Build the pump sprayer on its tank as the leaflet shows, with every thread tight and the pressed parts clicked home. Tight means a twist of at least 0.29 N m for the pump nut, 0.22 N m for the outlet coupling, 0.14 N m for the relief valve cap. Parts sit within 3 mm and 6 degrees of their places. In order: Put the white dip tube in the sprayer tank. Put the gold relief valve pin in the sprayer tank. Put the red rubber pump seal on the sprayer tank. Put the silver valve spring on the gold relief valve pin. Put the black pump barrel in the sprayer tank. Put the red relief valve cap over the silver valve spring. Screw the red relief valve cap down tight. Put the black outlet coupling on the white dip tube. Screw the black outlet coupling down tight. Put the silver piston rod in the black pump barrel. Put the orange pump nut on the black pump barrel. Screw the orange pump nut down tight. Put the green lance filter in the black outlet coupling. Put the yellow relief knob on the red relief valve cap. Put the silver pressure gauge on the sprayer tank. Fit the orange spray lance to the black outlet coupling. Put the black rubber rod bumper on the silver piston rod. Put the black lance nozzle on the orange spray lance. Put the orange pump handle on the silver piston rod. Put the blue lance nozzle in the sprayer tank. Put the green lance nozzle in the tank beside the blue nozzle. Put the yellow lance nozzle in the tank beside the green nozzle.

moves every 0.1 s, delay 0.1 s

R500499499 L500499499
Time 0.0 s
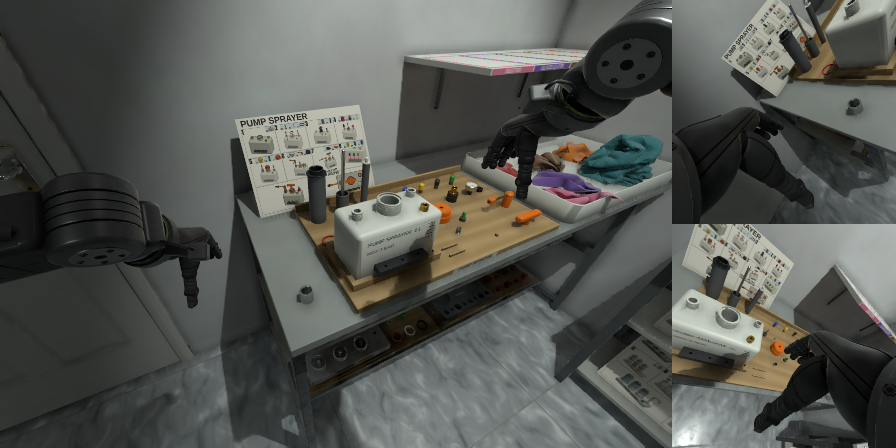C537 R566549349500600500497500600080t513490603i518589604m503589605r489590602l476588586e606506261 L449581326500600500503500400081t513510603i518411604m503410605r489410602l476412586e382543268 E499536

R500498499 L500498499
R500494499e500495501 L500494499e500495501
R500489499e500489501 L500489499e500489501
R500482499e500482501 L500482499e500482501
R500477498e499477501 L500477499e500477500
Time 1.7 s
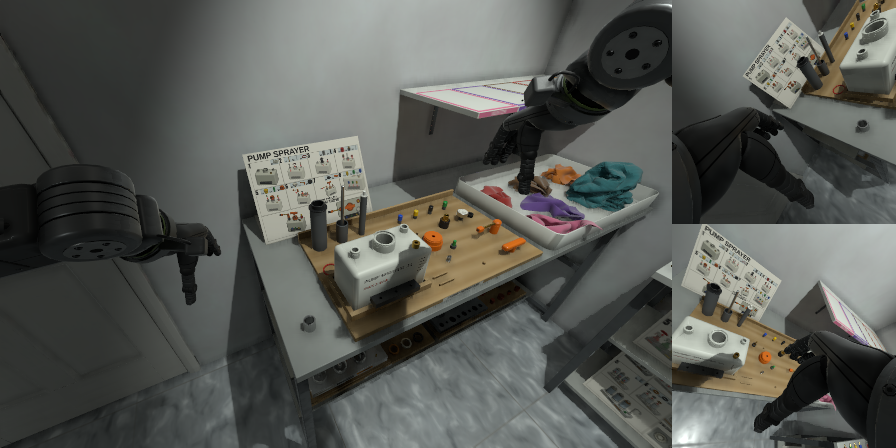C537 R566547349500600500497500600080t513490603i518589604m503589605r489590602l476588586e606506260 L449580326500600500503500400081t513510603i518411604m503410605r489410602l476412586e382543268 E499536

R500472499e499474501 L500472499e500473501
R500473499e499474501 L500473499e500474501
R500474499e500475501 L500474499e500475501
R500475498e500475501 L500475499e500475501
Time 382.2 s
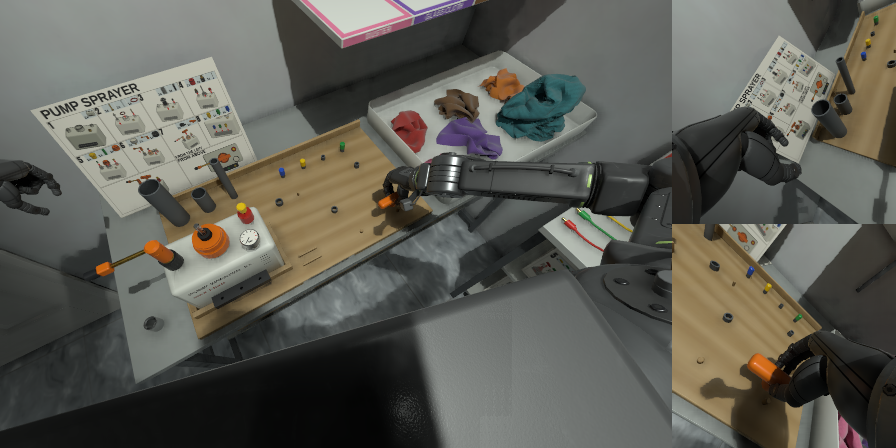C561 R534642349500600499451501587016t513524604i521553605m506554605r492535547l482535543e609571300 L372604319500600499495499400016t513481605i513440605m505464562r492466555l482468550e374563222 E485561

R445467478
R446469478
R446470477
R445469477500501500500e455509532
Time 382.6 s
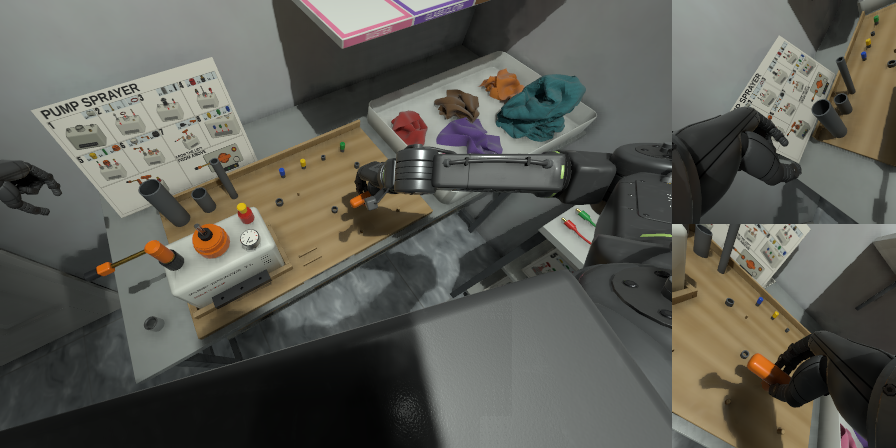C561 R515631341500600499452501588016t513524604i521553605m506554605r492535547l482535543e599575309 L372604319500600499496499400016t513481605i513440605m505464562r492466555l482468550e374563222 E485561

R444469476e448498537
R442469476e441483541
R443469476e435462542
R444469476e430442539
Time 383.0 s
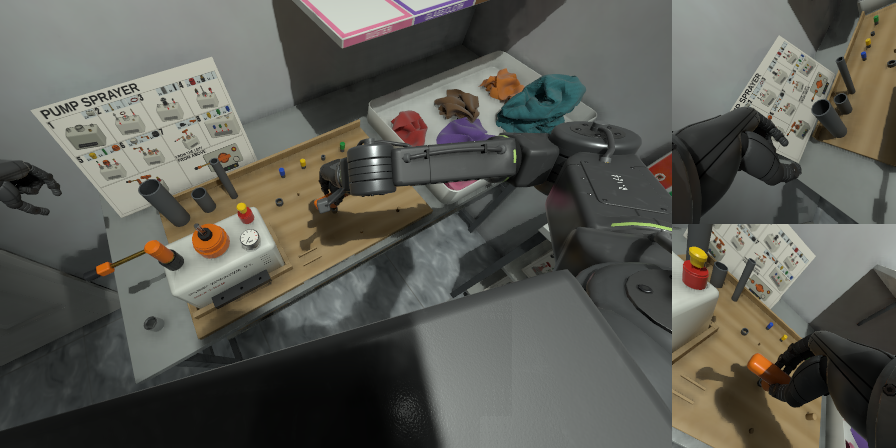C561 R494620333500600499453501588016t513524604i521553605m506554605r492535547l482535543e579571323 L372604319500600499496499400016t513481605i513440605m505464562r492466555l482468550e374563222 E485561

R446471476e427435530
R446472475500501499500e424439519
R444472473e425444508
R443472472e424446497
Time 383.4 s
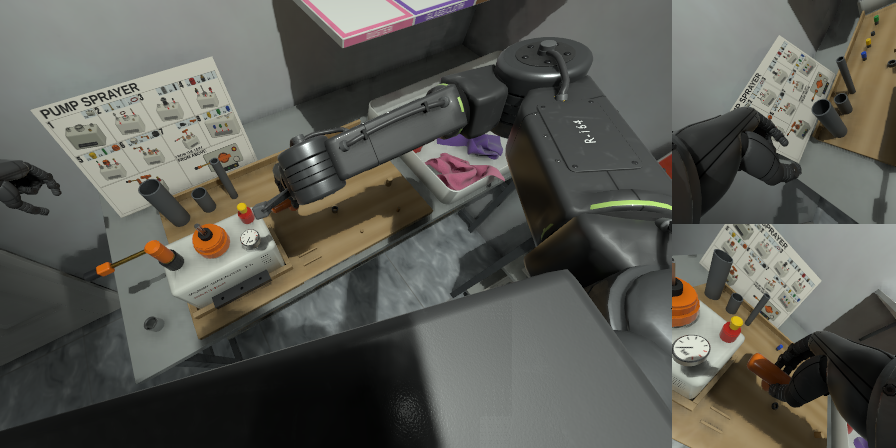C561 R475610325501600500453501588016t513524604i521553605m506554605r492535547l482535543e553549331 L372604319500600499496499400016t513481605i513440605m505464562r492466555l482468550e374563222 E485561

R442474473e429451489
R443475475
R444478477t505526489r499501500
R448482479500501501500e449494482
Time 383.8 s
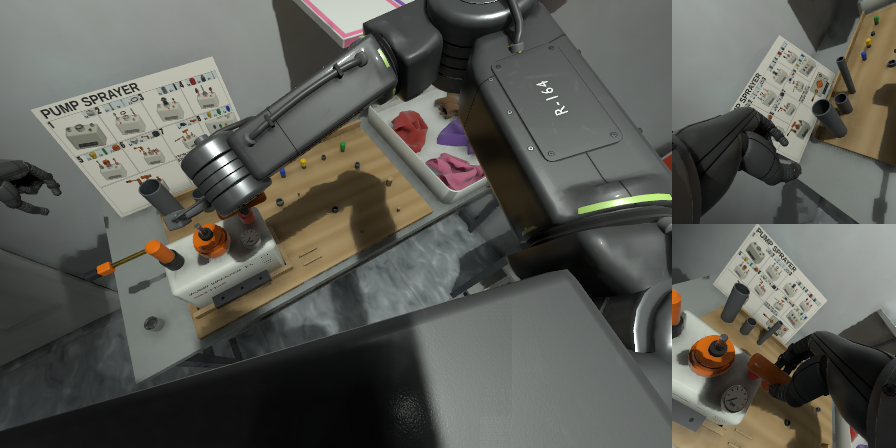C561 R452601315502600500454501589016t513524604i521553605m506553605r492535547l482535543e529537326 L372604319500600499496499400016t513481605i513440605m505464562r492466555l482468550e375563222 E485561

R459492484e459499484
R472501488
R486504493
R495503497
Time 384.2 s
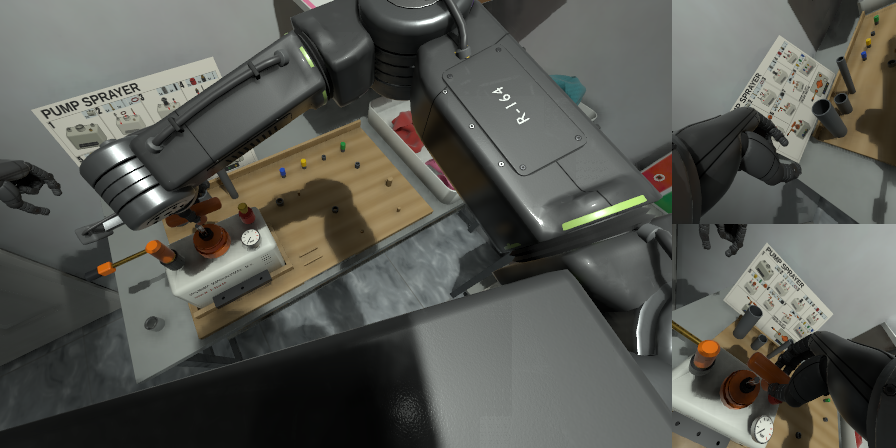C561 R440600310502600500454501589016t514524604i521553605m506553605r491536547l482535543e518537321 L372604319500600499496499400016t513481605i513440605m505464562r492466555l482468550e375563222 E485561

hold
hold
hold
hold
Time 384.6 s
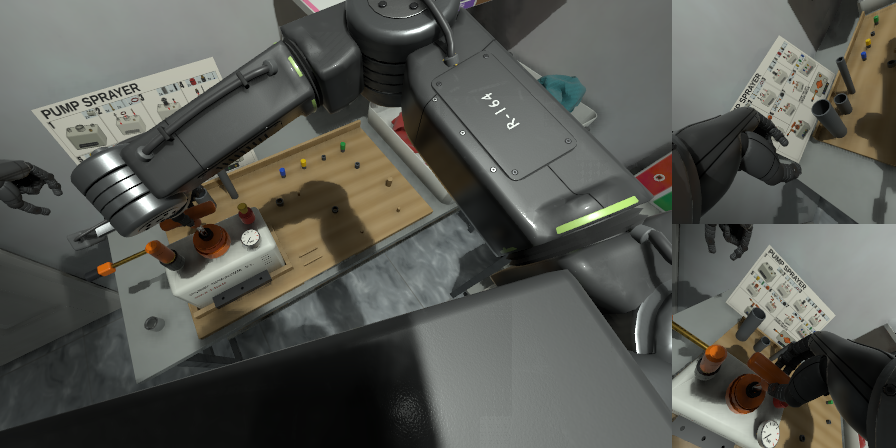C561 R439600310501600500454501589016t514524604i521553605m506553605r491536547l482535543e517537321 L372604319500600499495499400016t513481605i513440605m505464562r492466555l482468550e375563222 E485561

hold
hold
R503499499
hold
hold
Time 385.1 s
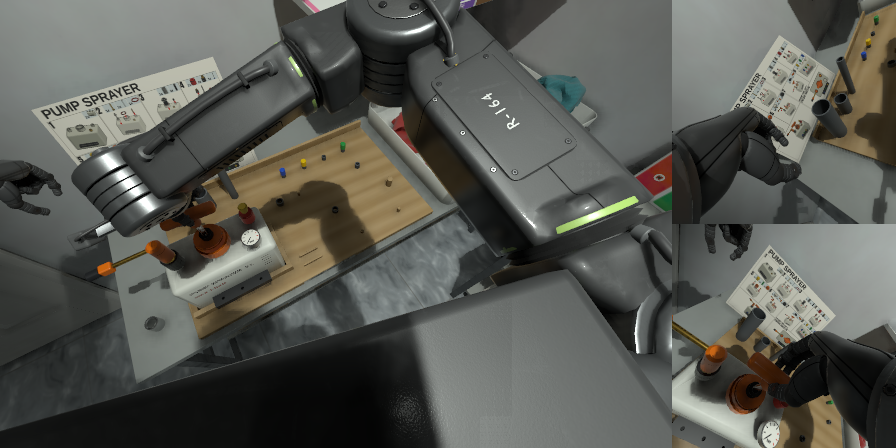C561 R439600310501600500454501589016t514524604i521553605m506553605r491536547l482535543e517537321 L372604319500600499495499400016t513481605i513440605m505464562r492466555l482468550e375563222 E485561

hold
R500501499499497500500
R500503499499495500500t502526490
R500506500
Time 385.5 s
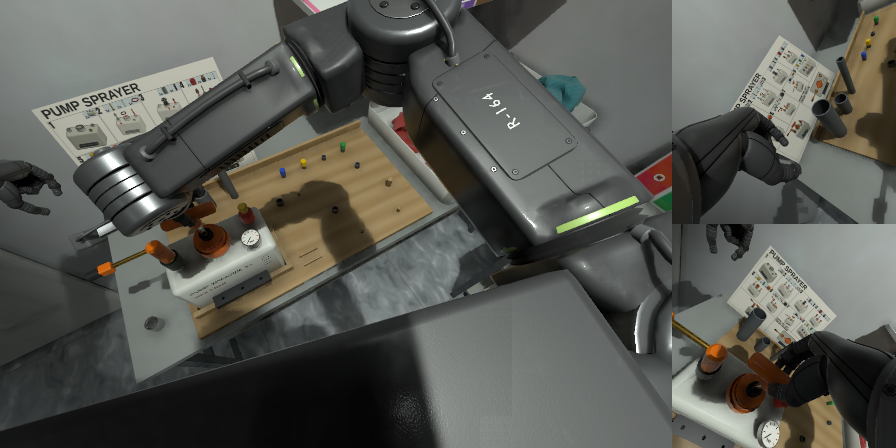C561 R439601310501600499452502588016t514524604i521553605m506553605r491536547l482535543e518538322 L372604319500600499495499400016t513481605i513440605m505464562r492466555l482468550e375563222 E485561

R501507500
R501508500
R502509500e499512501
R502509500e500516502
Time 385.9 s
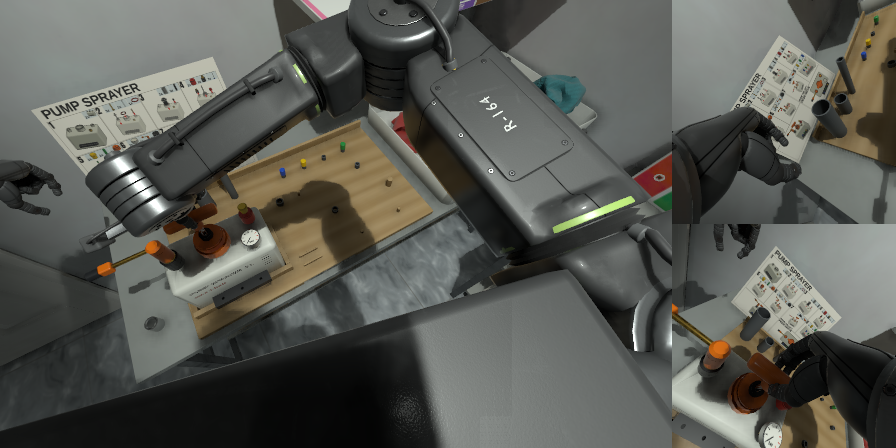C561 R439604310501600499450502587016t513524604i521553605m506553605r491536547l482535543e518540322 L372604319500600499495499400016t513481605i513440605m505464562r492466555l482468550e375563222 E485561

R502509500e500518502
R501508499
R501508499
R501505499
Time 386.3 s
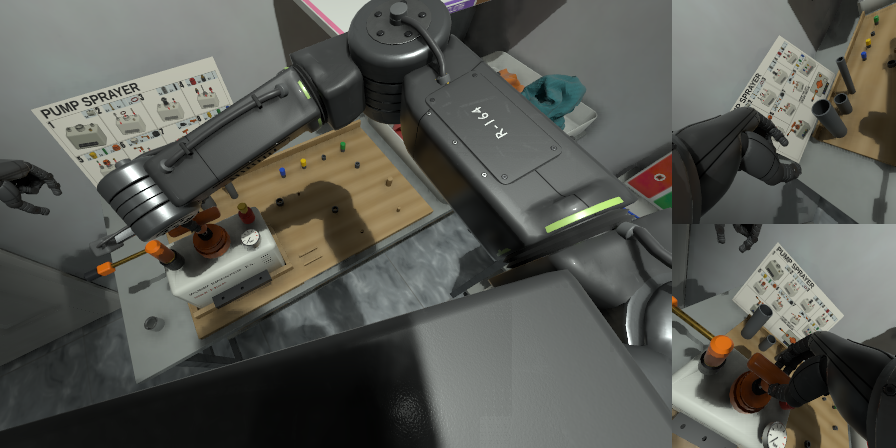C561 R439606310501600499450501587016t513524604i521552605m506553605r491536547l482535543e518544323 L372604319500600499495499400016t513481605i513440605m505464562r492466555l482468550e375563222 E485561

hold
hold
hold
hold
R501498499
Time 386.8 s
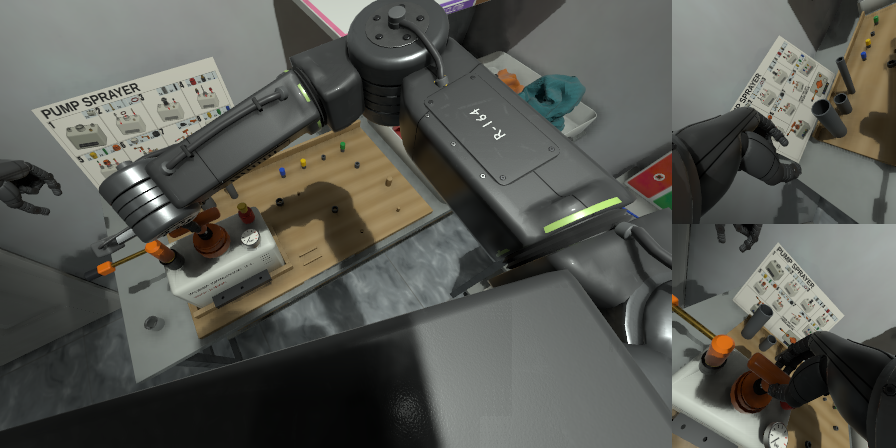C561 R439606311501600499450501587016t513524604i521552605m506553605r491536547l482535543e518545323 L372604319500600499495499400016t513481605i513440605m505464562r492466555l482468550e374563222 E485561

R501492499
R501485499
R502479499e501486499
R502476499e500483498
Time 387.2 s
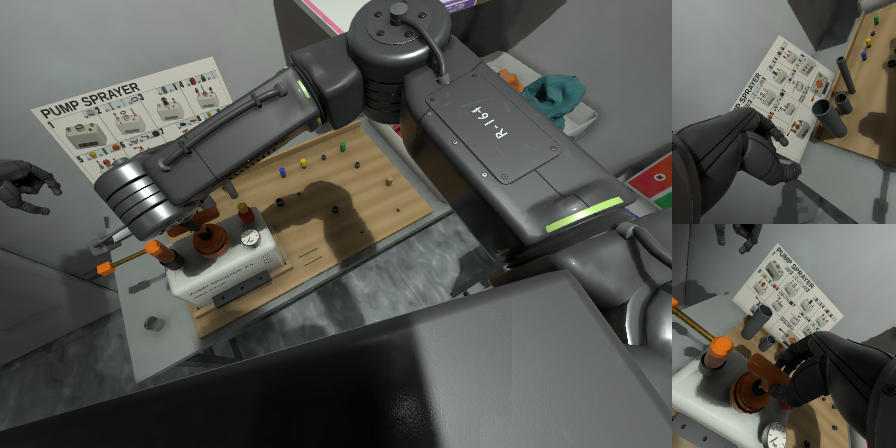C561 R439603310501600499451502587016t513523604i521552605m506553605r491536547l482535543e518542322 L372604319500600499495499400016t513481605i513440605m505464562r492466555l482468550e375563222 E485561

R501478499t503527489m499489495e501482498
R501485499
R501492499
hold
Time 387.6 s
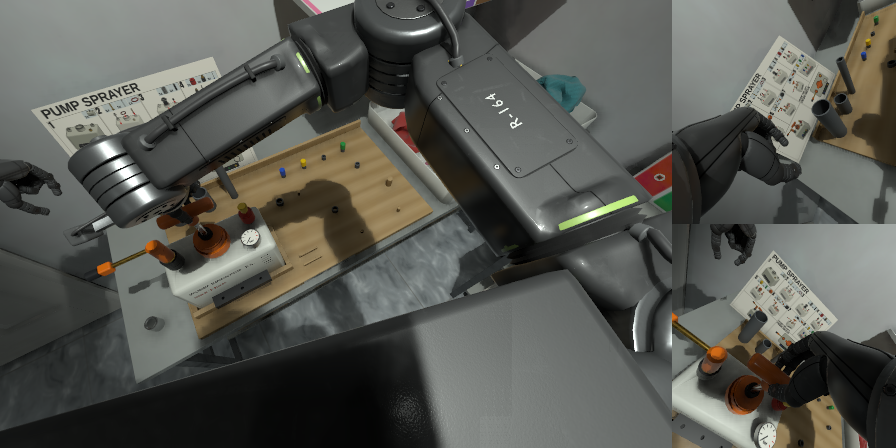C561 R439597310501600499450502587016t513524604i521552605m505553605r491536547l482535543e519538322 L372604319500600499495499400016t513481605i513440605m505464562r492466555l482468550e375563222 E485561

hold
hold
hold
R502506499
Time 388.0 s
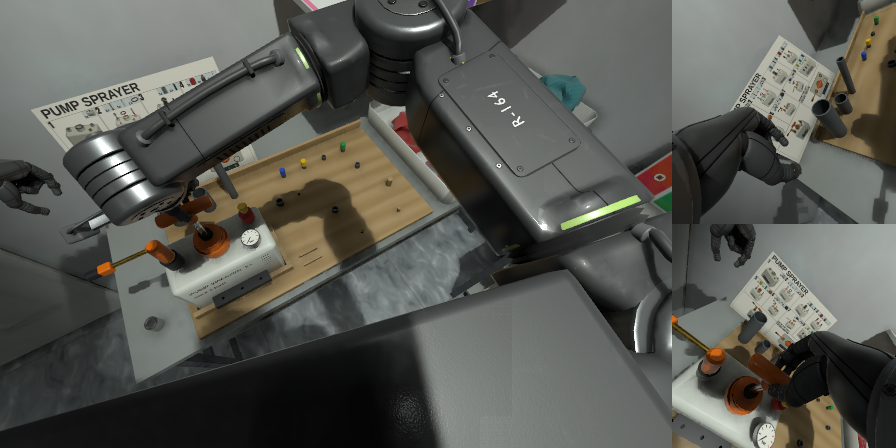C561 R439597310501600499450502587016t513524604i521552605m505553605r491536547l482535543e519538322 L372604319500600499495499400016t513481605i513440605m505464562r492466555l482468550e375563222 E485561

R502514499
R502519499499501500500
R501520499
R502518499
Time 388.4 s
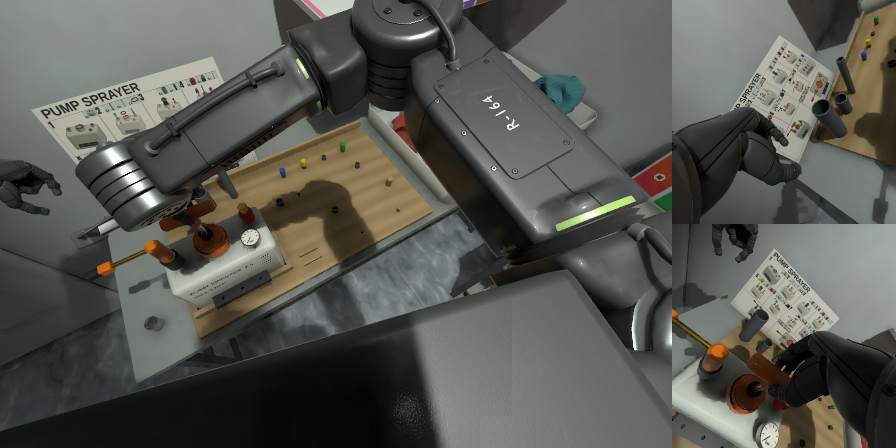C561 R439603310501600498451502587016t513524604i521552605m505553605r491536547l482535543e518541322 L372604319500600499495499400016t513481605i513440605m505464562r492466555l482468550e375563222 E485561

R502514499
R502508498
hold
hold
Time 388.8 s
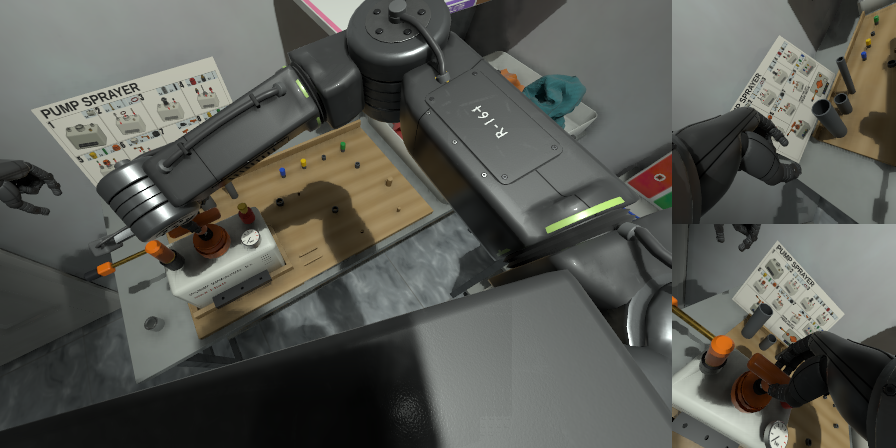C561 R439606310501600498451502587016t513524604i521552605m505553605r491536547l482535543e517543322 L372604319500600499495499400016t513481605i513440605m505464562r492466555l482468550e375563222 E485561

hold
R501501500
Rt502521493i497489497m500491497
Rt501507498i499496499m500497499
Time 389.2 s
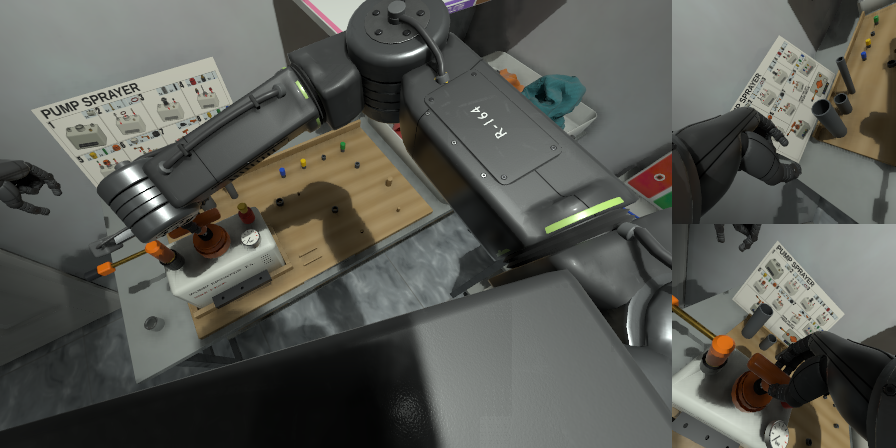C561 R439606310501600498451502587016t513524604i521552605m505553605r491536547l482535543e517543322 L372604319500600499495499400016t513481605i513440605m505464562r492466555l482468550e375563222 E485561

Rt500499500i500501500m500501500
Rt500499500
Rt500499500i501502500m500502500
Rt500498500i500503500m500503500
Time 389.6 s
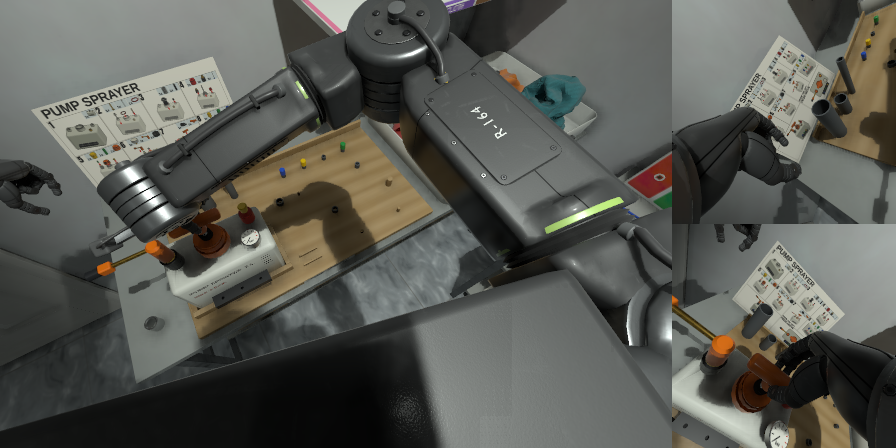C561 R439606310501600498451502587020t513521605i521554605m505554605r491536547l482535543e517544322 L372604319500600499495499400016t513481605i513440605m505464562r492466555l482468550e375563222 E485561

Rt500495500i500507500m500506500r500499501l500500501
Rt500495500i500507500m500506500r500500503l501498502
Rt500497500i500505500r500498505l500498504
Ri499502500r500499503l500499503
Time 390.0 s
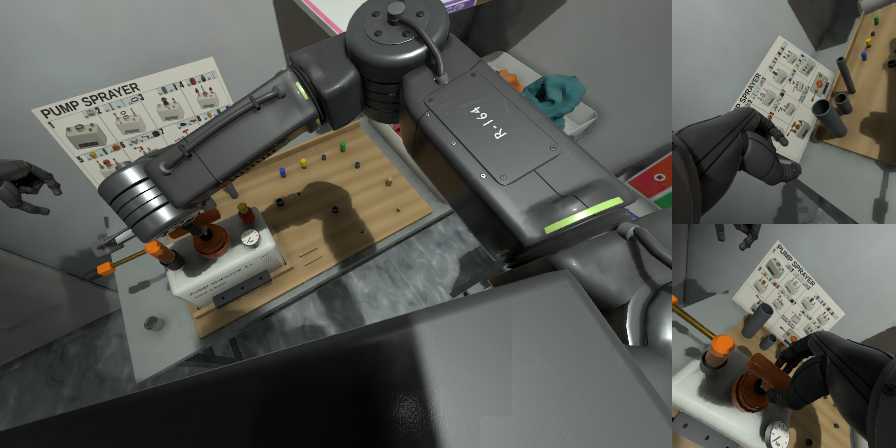C561 R439607310501600498451503587031t513517605i521561606m505560605r491535549l482534544e518544322 L372604319500600499495499400016t513481605i513440605m505464562r492466555l482468550e375563222 E485561

R502497499m500501500r500500502l500500502
R502487499r500500502l501500501
R502476501501499499500l501500501e502484499
R504473508504494498500l500500501
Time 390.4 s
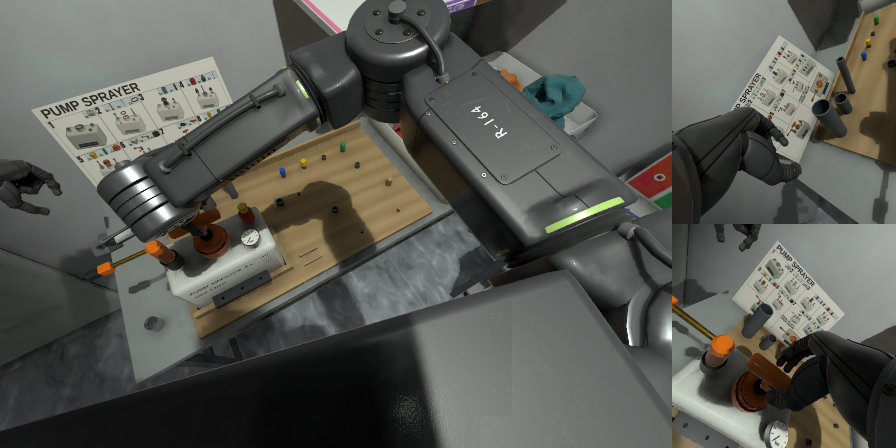C561 R439604310501600498451502587032t513516605i520562606m505561605r491535553l482533547e518541322 L372604319500600499495499400016t513481605i513440605m505464562r492466555l482468550e375563222 E485561

R505477514506491497500r500500502l500500501
R505487513505492497500l500500501
Rl500500501
Rl500500501
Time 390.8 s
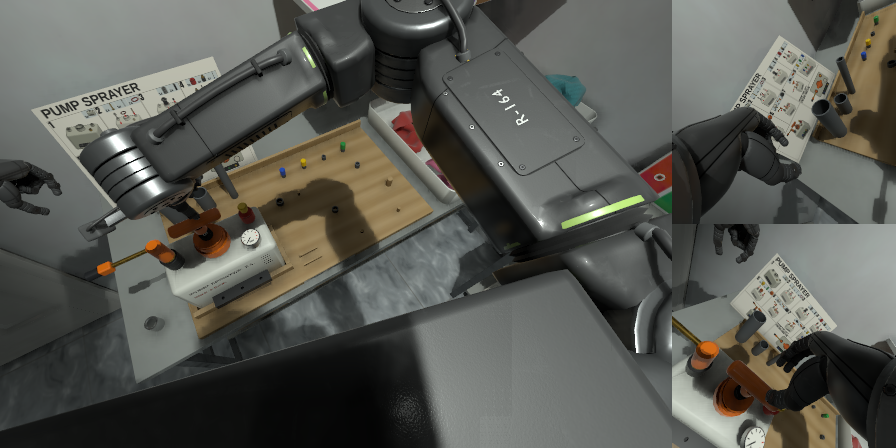C561 R440597315504600504444499583032t513516605i520562606m505562605r491534555l482533548e521537323 L372604319500600499495499400016t513481605i513440605m505464562r492466555l482468550e375563222 E485561

Rr500499501l500500501
Rl501500501
R502499499
Rt500498501i500504501m500497498
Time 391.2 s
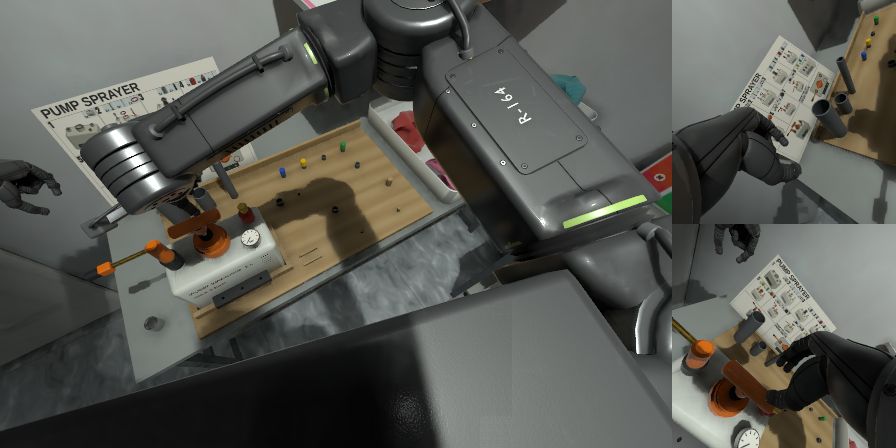C561 R440597315505600504444499583032t513516605i520562606m505561605r491534556l482533550e521537323 L372604319500600499495499400016t513481605i513440605m505464562r492466555l482468550e375563222 E485561

Rt500489501i498513501m499486489
Rt500480500i496522500m499476473
Rt500477498i494522497m500480465
Rt500482498i495515497m501490470
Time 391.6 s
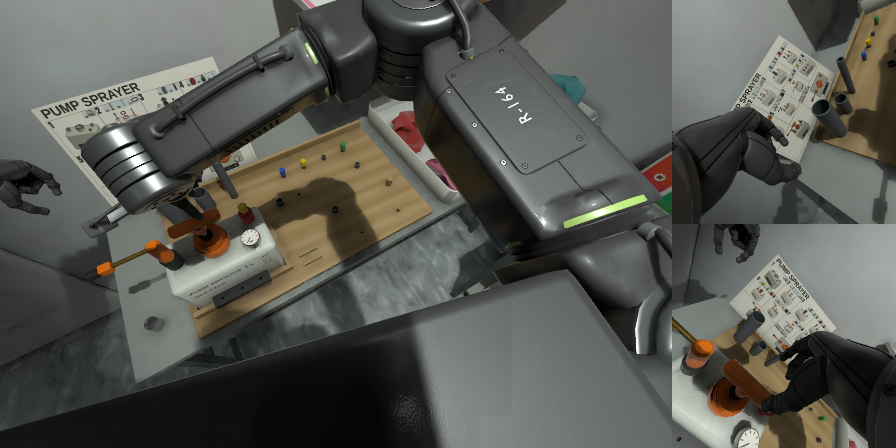C561 R440597315505600504444499583049t513499605i516583606m504539580r491534556l482533550e521537323 L372604319500600499495499400016t513481605i513440605m505464562r492466555l482468550e375563222 E485561

Rm501498487
Rm500499494
Rm500500497
R502500501501498500500t500502501i499497501m500500497
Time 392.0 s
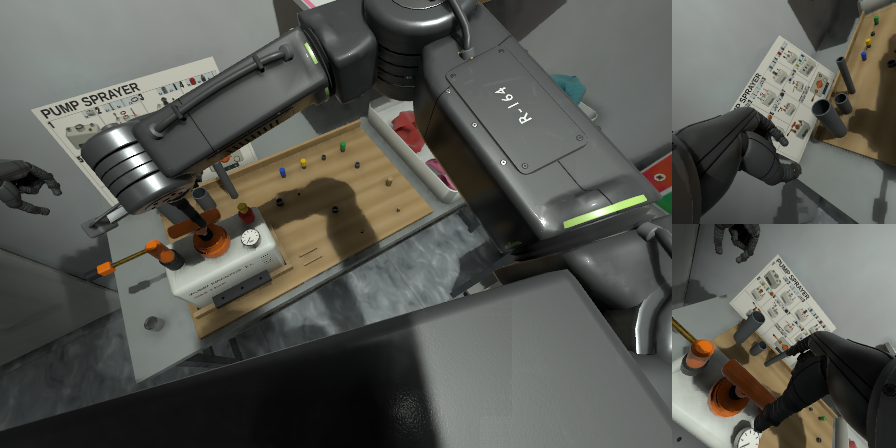C561 R440597315505600504444499583061t513489603i513589604m505536564r491534556l482533550e521537323 L372604319500600499495499400016t513481605i513440605m505464562r492466555l482468550e375563222 E485561

R506504512504493498500t500508501i499491501e506496502
R511510527507488496500t500511501i500488501e513493504
R516520543510483495500t500512501i500489500
R520529554512479494500i500488500
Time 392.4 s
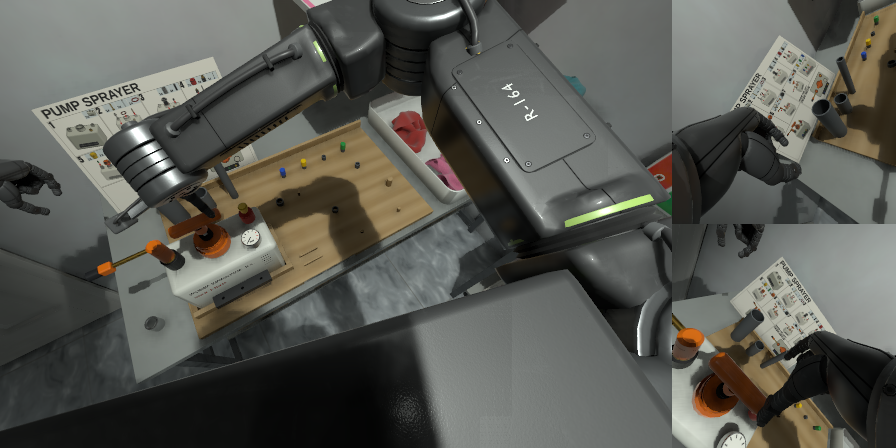C561 R443601323508599512434496575045t512499605i513577605m505537563r491534556l482533550e525535325 L372604319500600499495499400016t513481605i513440605m505464562r492466555l482468550e375563222 E485561

R521536558513478494500i500487500
R521539558513478493500t500504498i500487500e522516509
R521541555513479494500t500507499i500493500e520523508
R521542553513480494500t500509500i500495500e523535508
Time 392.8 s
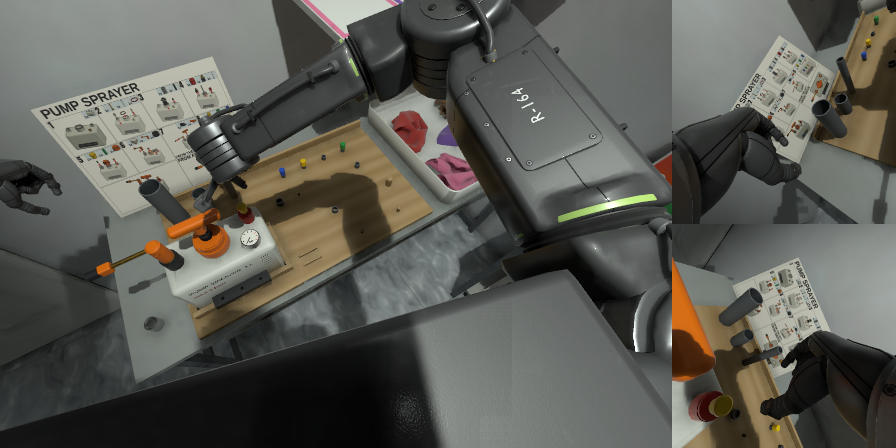C561 R449614344510595529416493554030t513507605i513563605m505537563r491534556l482533550e533541328 L372604319500600499495499400016t513481605i513440605m505464562r492466555l482468550e374563221 E485561

R521545551512480494500t500511500i500497500e524545507 Le501504502
R520547551512480494500t500502500i500497500e520549504
R519549551512480494500t501510498i502487497m500500498r500500498l500500499e513544500 Le500499502
R518550551512480495500t500502500i500499500m500500499r500501500l500500501e506544497
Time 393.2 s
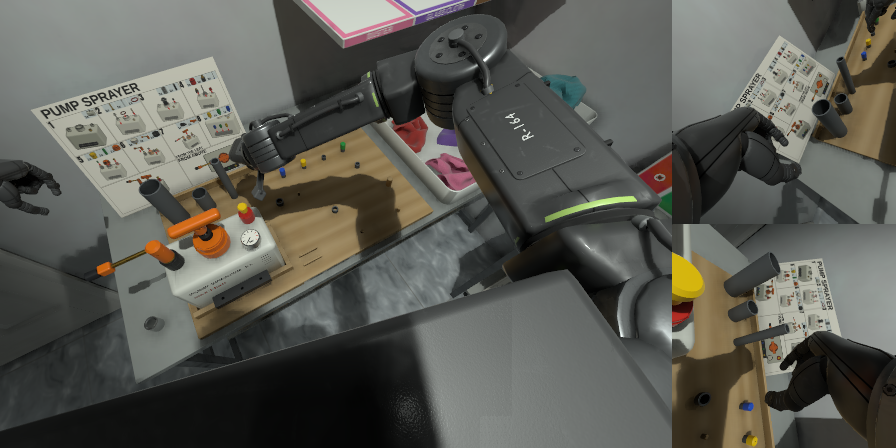C561 R455630363509589544405494531019t513515604i513557605m505537562r491534555l482533550e540556330 L372604319500600499495499400016t513481605i513440605m505464562r492466555l482468550e374563222 E485561

R517550548513481495500t500504500m500500501r500501500
R517550544512481495500t500508499i500496499m499500500r500500499l501500500
R515545533511483495500t499501500i499503500m500500501r500499500l501500500
R511537523509486496500t500499500l500500499
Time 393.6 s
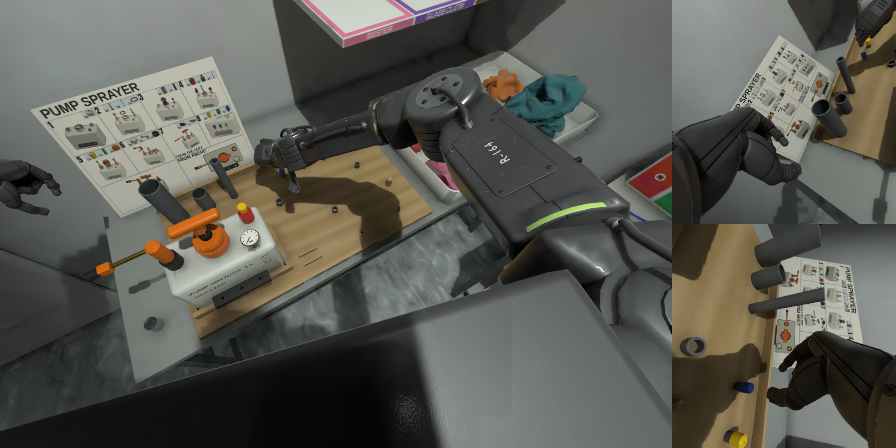C561 R461647379503582557400498508010t513522604i513554604m505536562r492534555l483533550e539568327 L372604319500600499495499400016t513481605i513440605m505464562r492466555l482468550e374562221 E485561

R507523511506491498500t500497501r500500501l500500501
hold
R502502500
hold
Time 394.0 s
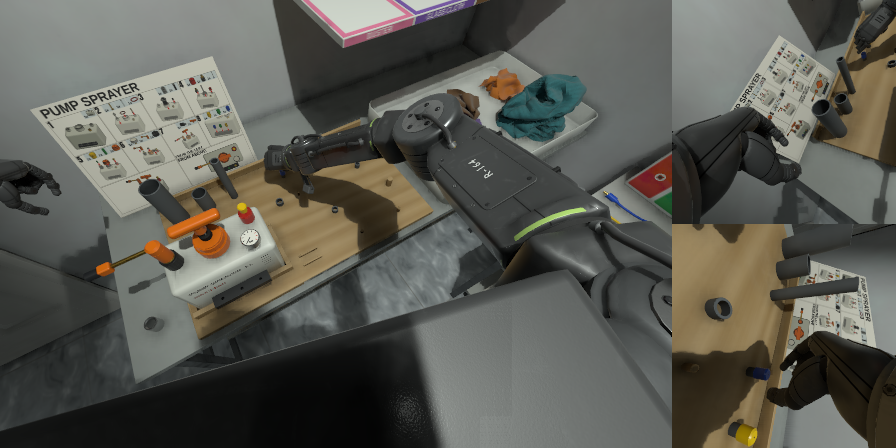C561 R462653382500579561400500500016t513519605i513560605m505537563r492534556l482533551e537573325 L372604319500600499495499400016t513481605i513440605m505464562r492466555l482468550e374562221 E485561

Rl500500499
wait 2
R499506500
R498512500
R498517500
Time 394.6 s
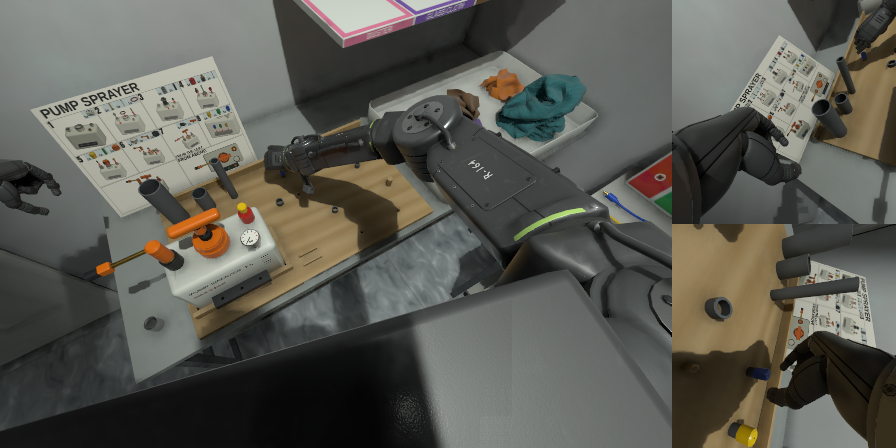C561 R461654383500579561400500500016t513519605i513560605m505537563r492534556l482533550e536575324 L372604319500600499495499400016t513481605i513440605m505464562r492466555l482468550e374562221 E485561

R499516499
R501511499
hold
hold
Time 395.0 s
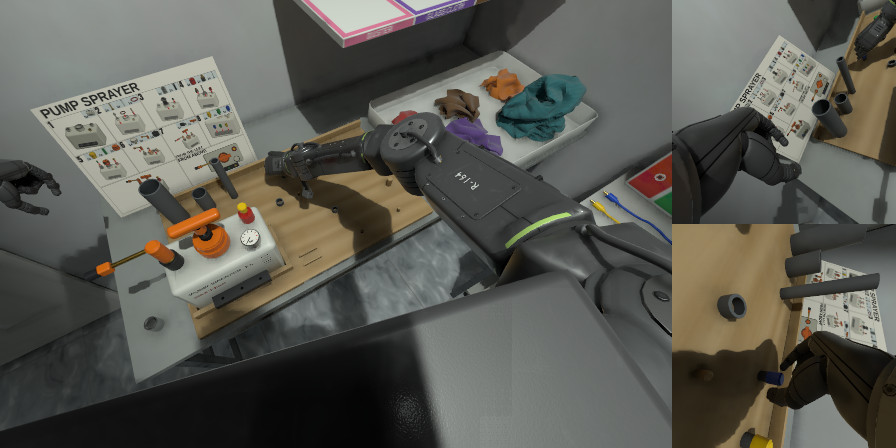C561 R461659383500579561400500500016t513519605i513560605m505537563r492534556l482533550e533579322 L372604319500600499495499400016t513481605i513440605m505464562r492466555l482468550e375562221 E485561

hold
Rt500503500i500499501
Rt500506500i500496501
hold
Rt500505500i501493500
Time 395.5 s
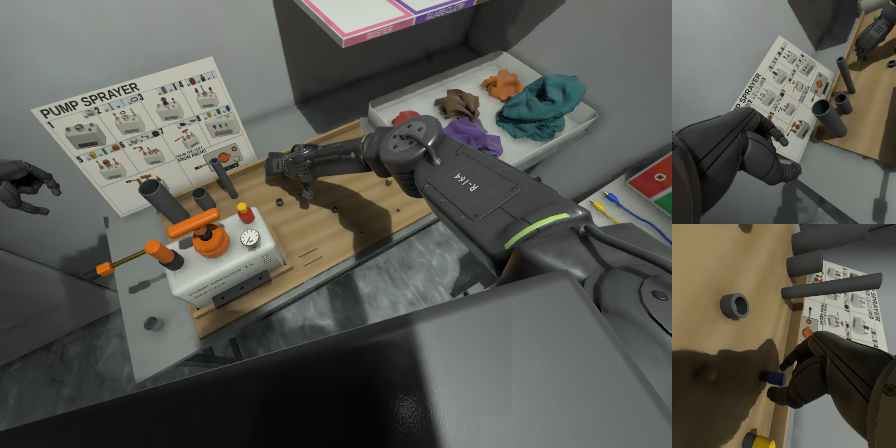C561 R461660383500579561400500500012t513523605i513558606m505537563r492534556l482533550e533579322 L372604319500600499495499400016t513481605i513440605m505464562r492466555l482468550e374562221 E485561

Rt500505500i501492500
Rt500505500i501492500
Rt500501499i500497499
Rt501506498i501493497m500500499r500500499
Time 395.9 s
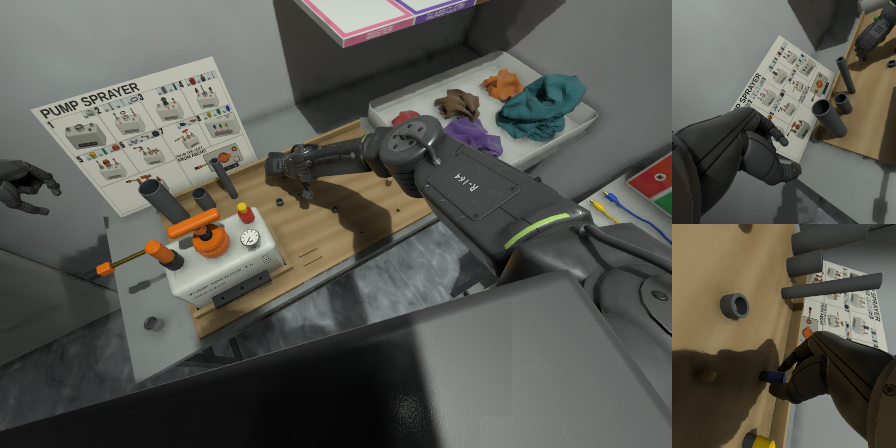C561 R461660383500579562400500500006t513526605i513552607m505537563r492534556l482533550e533579322 L372604319500600499495499400016t513481605i513440605m505464562r492466555l482468550e374562221 E485561

Rt501511497i501489496m500500497r500500497l500500498
Rt501514496i502488496l501500498
R501498499m500500497
R502494499i502487496m500500497r500500498l501501498
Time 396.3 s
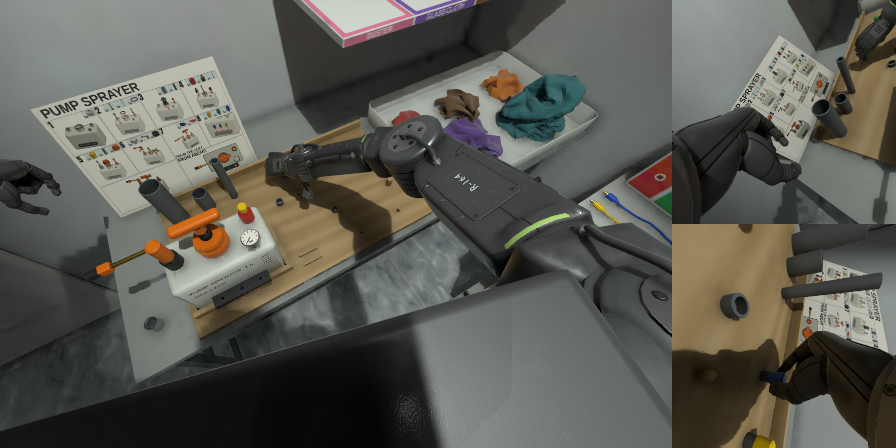C561 R461660383500579561400500500004t513527605i513551606m505537560r492534553l482533548e533579322 L372604319500600499495499400016t513481605i513440605m505464562r492466555l482468550e374562221 E485561

R502490498r500500498
R502486499m500500497r500500498l500500498
R501484499
R501488500m500500497r500500498l500500498
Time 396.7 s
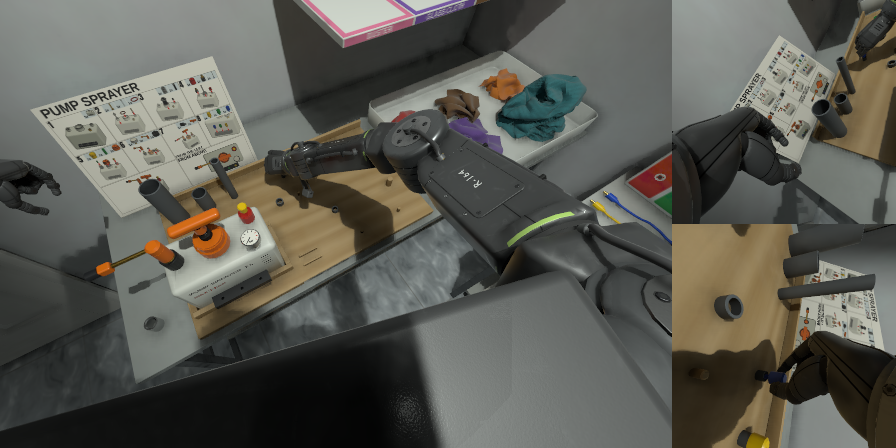C561 R461656383500579562400500500004t512527605i513551606m505537557r492534551l482533546e535576324 L372604319500600499495499400016t513481605i513440605m505464562r492466555l482468550e374562221 E485561

hold
hold
Rm500501498r500501498l500501499
hold
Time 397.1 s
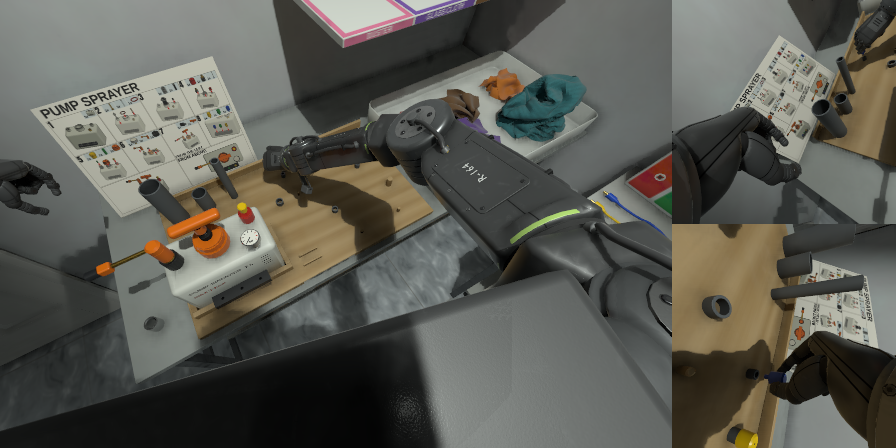C561 R461654383500579562400500500005t512527605i513551606m506538553r492534548l482534544e535575325 L372604319500600499495499400016t513481605i513440605m505464562r492466555l482468550e374562221 E485561

R502497498
R502487496500499500500t502510497i502490497r500501499l500501499
R503474492500498500500
R505460483500497500500t501509497i501491497
R507452473500496500500r500501499
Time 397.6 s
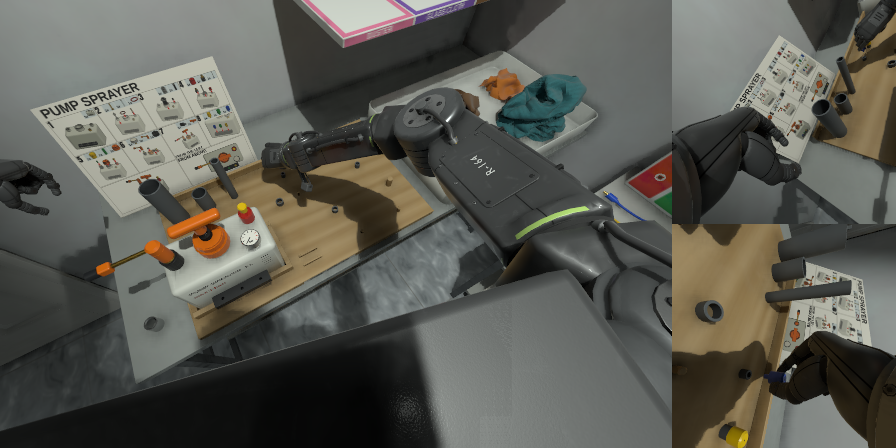C561 R461647381499579562400500498005t513527605i513551606m506538553r492535548l482535543e540569327 L372604319500600499495499400016t513481605i513440605m505464562r492466555l482468550e375562221 E485561

R508450463500495500500t501508497i501492497r500501500e529458511
R508452455500494500500m500500501
R509457449499493500500t500508498l500500501
R510460445499493500500i501493498
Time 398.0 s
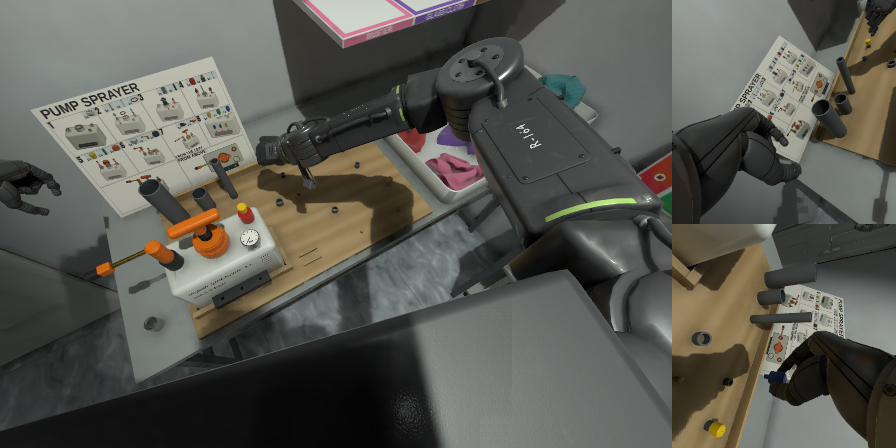C561 R463630366494578562400499491005t513526604i513551605m506538554r492536548l482535543e551555330 L372604319500600499495499400016t513481605i513440605m505464562r492466555l482468550e374562221 E485561

R509465442499493499500
R507470440499493499500t501508498r500500501e515478499
R505474438499492499500l501499500e510480499
R504477438499492500500e507485499
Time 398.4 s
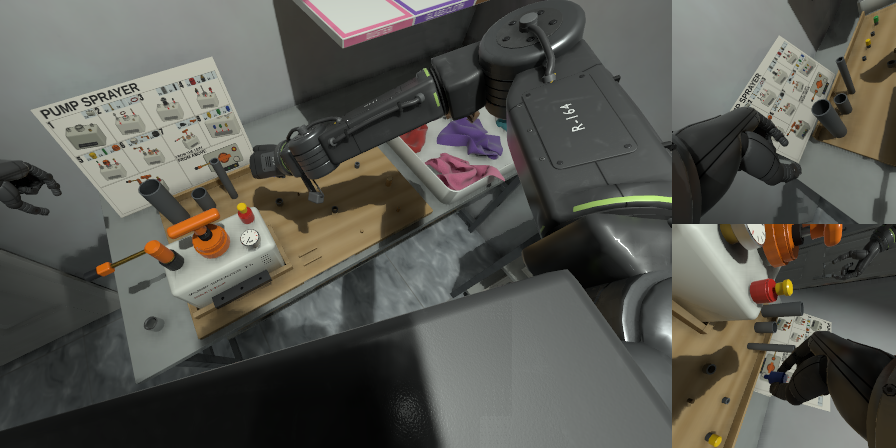C561 R465619346489579561401500483005t513526604i513551606m506538554r492536548l482535544e558547330 L372604319500600499495499400016t513481605i513440605m505464562r492466555l482468550e374562222 E485561

R502480436499491500500e500490499
R500483434499491500500e494493500
R496484433500490500500e486494501
R493486434500489500500
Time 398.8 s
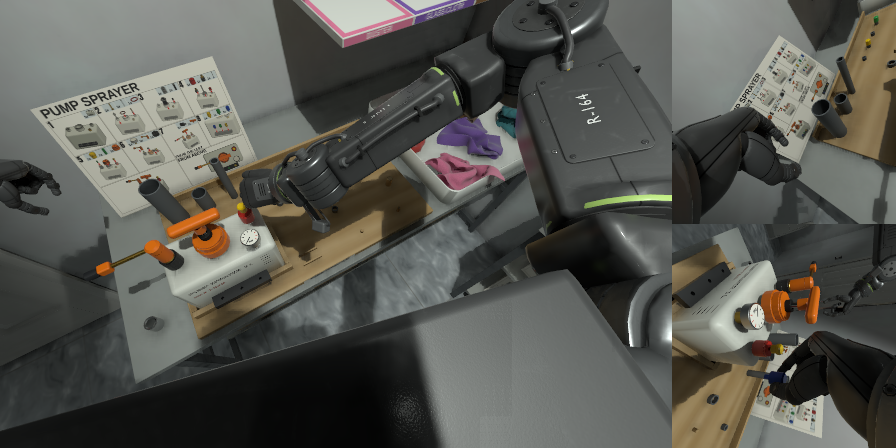C561 R465612321482579559404500471005t513526604i513551606m506538554r492536549l482534544e557545330 L372604319500600499495499400016t513481605i513440605m505464562r492466555l482468550e374562222 E485561

R489491435499488499500
R485497437499488499500
R478505441499487500500
R472512446499486500500e452515496
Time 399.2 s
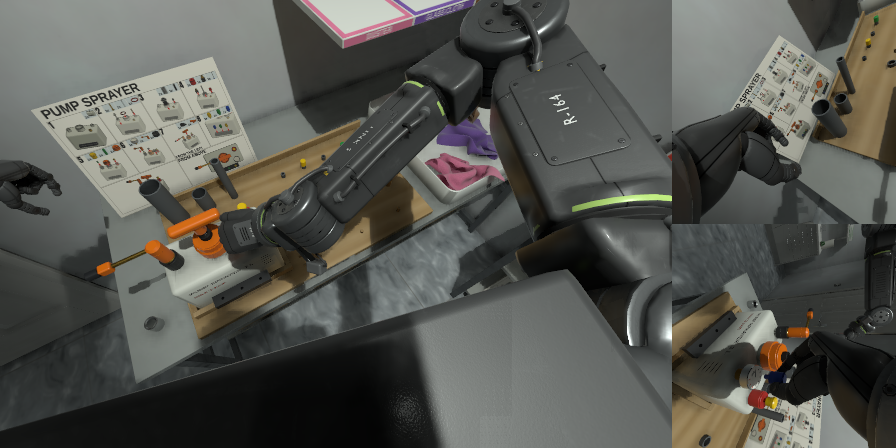C561 R460611302475579556409500459005t513526604i513551606m506538554r492536549l482534544e546546330 L372604319500600499496499400016t513481605i513440605m505464562r492466555l482468550e374562222 E485561

R466523455499485500500e451521493 Le500500501
R463533465499485500500e455526490
R463544478499487501500
R467551489500489501500e479548489
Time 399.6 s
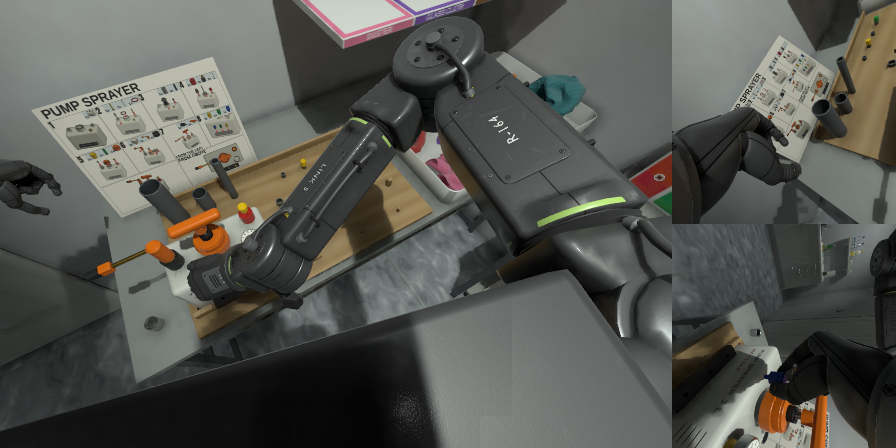C561 R447622288467580550417500444005t513526604i513551606m506538554r492536549l482534544e530555327 L372604319500600499496499400016t513481605i513440605m505464562r492466555l482468550e375562222 E485561

R476557497500491501500e490554488
R484557501500493501500e500557487
R493549501500495500500e504547488
R499538500500497500500e505535490
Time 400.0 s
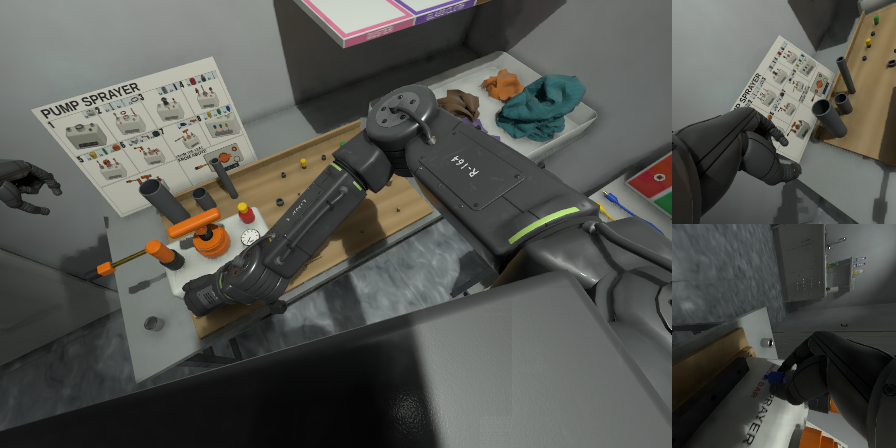C561 R439641287462580546423500437005t513526604i513551606m506538554r492536549l482534544e527573323 L372604319500600499495499400016t513481605i513440605m505464562r492466555l482468550e374562222 E485561

R501523500e503519494
hold
hold
hold
